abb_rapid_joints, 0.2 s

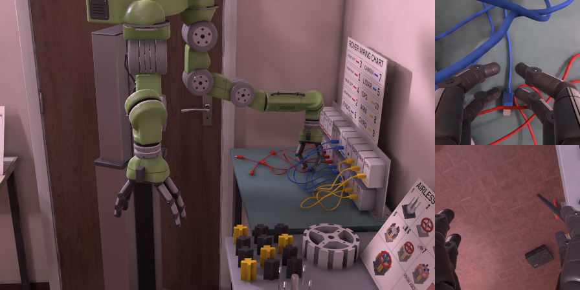R joints 63 5 87 24 111 158 44, 297 -617 297, 0 0 -100, 100 7 0, 126, tips 18 -74 147, 18 74 147, -18 74 147, -18 -74 147. L joints 34 -2 61 27 51 -111 3, 475 390 41, 6 -26 -96, -100 -4 -5, 17, tips 19 16 147, 18 -17 146, -18 -16 147, -18 17 146. Torso joints 823. Base. Camera 847 -1629 918, -33 87 -37, 93 36 1
T_ROB_R: MoveAbsJ [62.9,5.5,87.4,23.6,111.0,158.3,44.1], vmax, fine, tool0;
T_ROB_R: g_MoveTo 126.1;
T_ROB_R: Set_thumb [18.4,-73.8,146.7];
T_ROB_R: Set_index [18.4,73.7,146.7];
T_ROB_R: Set_middle [-18.4,73.7,146.7];
T_ROB_R: Set_ring [-18.4,-73.7,146.7];
T_ROB_L: MoveAbsJ [34.3,-2.3,60.8,27.1,50.5,-111.0,3.1], vmax, fine, tool0;
T_ROB_L: g_MoveTo 17.2;
T_ROB_L: Set_thumb [18.6,16.4,146.7];
T_ROB_L: Set_index [18.4,-16.9,146.1];
T_ROB_L: Set_middle [-18.4,-16.4,146.5];
T_ROB_L: Set_ring [-18.4,16.8,146.3];
Set_torso [822.6];
Set_base [0.0,0.0,0.0];

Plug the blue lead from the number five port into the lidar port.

T_ROB_R: MoveAbsJ [62.9,5.4,87.5,23.6,111.0,158.3,44.1], vmax, fine, tool0;
T_ROB_L: MoveAbsJ [34.0,-2.2,60.4,27.4,49.6,-110.5,2.7], vmax, fine, tool0;
T_ROB_L: g_MoveTo 17.1;
T_ROB_L: Set_thumb [18.9,16.9,146.9];
T_ROB_L: Set_index [18.4,-17.3,146.2];
T_ROB_L: Set_middle [-18.4,-16.5,146.6];
T_ROB_L: Set_ring [-18.4,17.4,146.3];
